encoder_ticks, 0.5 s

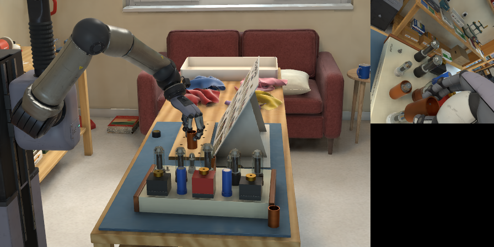R joints 144 11 48 109 -78 -72 118, 473 -24 165, 0 0 -100, 77 -64 0, 23, tips 12 21 105, 20 55 105, 5 57 106, -8 36 47. Torso joints 730. Base. Camera 668 -1572 718, -13 94 -31, 99 13 -3
3685,2173,2592,3288,1159,1233,3395,23,12,21,105,20,55,105,5,57,106,-8,36,47,730,0,0,2048

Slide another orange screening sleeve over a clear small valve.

3684,2173,2591,3287,1161,1232,3398,8,13,32,102,19,52,104,5,51,104,-8,35,48,730,0,0,2048
